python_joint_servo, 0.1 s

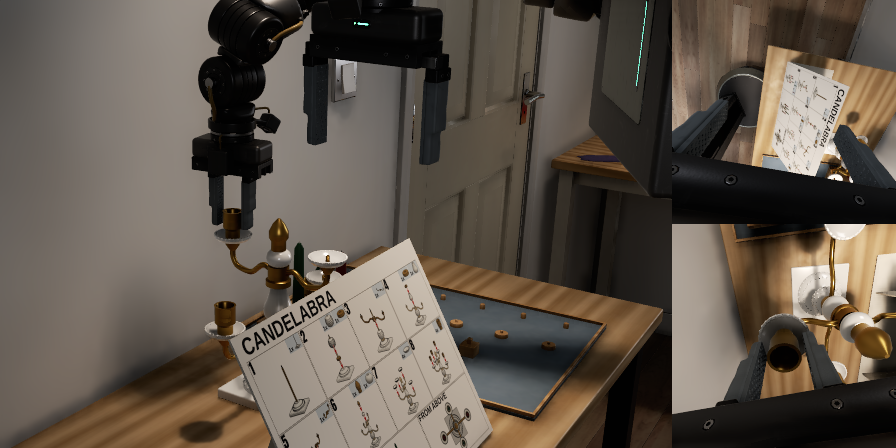R joints 98 13 -127 67 -59 20 76, 634 -208 1064, 0 0 -100, -94 33 0, 39. L joints 139 42 -121 126 -73 30 -130, 419 295 1308, 0 0 -100, 87 -50 0, 110. Torso joints 929. Camera 399 1166 1507, 5 -95 -31, -100 -7 3
right.servo_j([1.705, 0.231, -2.219, 1.169, -1.036, 0.352, 1.329])
right.gripper.move(0.039)
left.servo_j([2.418, 0.730, -2.111, 2.206, -1.269, 0.528, -2.276])
left.gripper.move(0.110)
torso.move(0.929)

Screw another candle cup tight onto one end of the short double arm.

right.servo_j([1.709, 0.229, -2.235, 1.172, -1.022, 0.361, 0.821])
left.servo_j([2.416, 0.729, -2.112, 2.207, -1.268, 0.526, -2.276])
